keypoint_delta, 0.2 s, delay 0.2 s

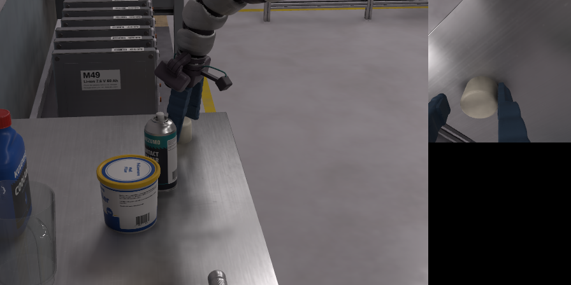R -85 716 1456, -21 97 8, -36 0 -93, 92. Camera 744, 1 45 89, 100 -1 0

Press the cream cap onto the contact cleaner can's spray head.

R501505503497499497498499506
